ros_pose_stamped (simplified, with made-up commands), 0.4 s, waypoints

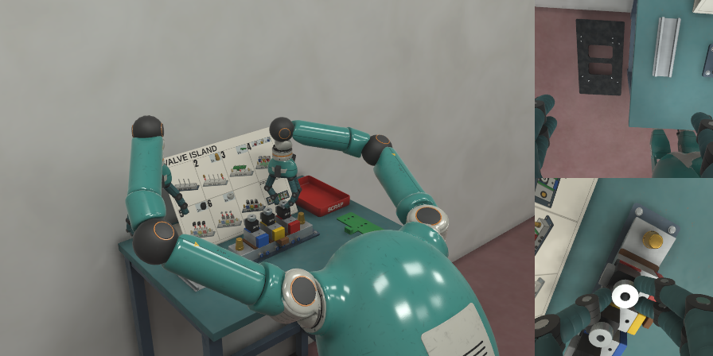R 531 -98 131, 0 0 -100, -87 -49 0, 20, tips 0 -20 145, 12 18 146, -12 17 147. L 470 346 261, 0 0 -100, 0 -100 0, 126, tips 0 75 145, 12 -74 147, -12 -74 147. Base. Camera -751 920 1007, 72 -54 -44, -61 -79 -3
right_pose: {position: {x: 0.5311, y: -0.0978, z: 0.1306}, orientation: {x: -0.863, y: 0.505, z: 0.002, w: 0.001}}
right_gripper: {position: 0.0201}
right_thumb: {thumb_x: 0.0000, thumb_y: -0.0197, thumb_z: 0.1454}
right_index: {index_x: 0.0115, index_y: 0.0177, index_z: 0.1463}
right_middle: {middle_x: -0.0115, middle_y: 0.0173, middle_z: 0.1468}
left_pose: {position: {x: 0.4702, y: 0.3461, z: 0.2609}, orientation: {x: -1.000, y: 0.000, z: 0.001, w: 0.000}}
left_gripper: {position: 0.1261}
left_thumb: {thumb_x: 0.0000, thumb_y: 0.0751, thumb_z: 0.1454}
left_index: {index_x: 0.0115, index_y: -0.0741, index_z: 0.1465}
left_middle: {middle_x: -0.0115, middle_y: -0.0741, middle_z: 0.1465}
base: {forward: 0.0000, left: 0.0000, turn_left: 0.000}

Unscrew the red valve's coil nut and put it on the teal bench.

right_pose: {position: {x: 0.5302, y: -0.0980, z: 0.1303}, orientation: {x: -0.579, y: 0.815, z: 0.002, w: 0.000}}
right_gripper: {position: 0.0264}
right_thumb: {thumb_x: 0.0000, thumb_y: -0.0223, thumb_z: 0.1453}
right_index: {index_x: 0.0115, index_y: 0.0207, index_z: 0.1462}
right_middle: {middle_x: -0.0115, middle_y: 0.0205, middle_z: 0.1468}
left_pose: {position: {x: 0.4701, y: 0.3463, z: 0.2607}, orientation: {x: -1.000, y: 0.000, z: 0.001, w: 0.000}}
base: {forward: 0.0001, left: 0.0000, turn_left: 0.000}
